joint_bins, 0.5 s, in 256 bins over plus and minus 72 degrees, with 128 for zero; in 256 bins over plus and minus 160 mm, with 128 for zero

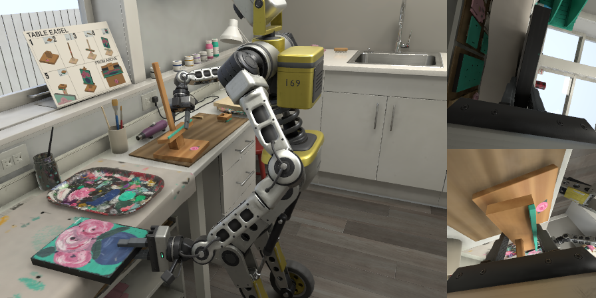R joints 60 35 -72 88 -82 72 132, 438 -57 103, -19 56 -81, -98 -8 17, 55. L joints -44 23 28 79 17 40 -67, 235 569 13, 94 35 -1, 1 0 100, 21. Torso joints 410. Base. Camera -344 1146 617, 40 -82 -40, -91 -42 -4

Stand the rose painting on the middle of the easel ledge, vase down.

128 128 128 128 128 128 128 174 127 128 129 130 128 127 128 1 128 128 128 128
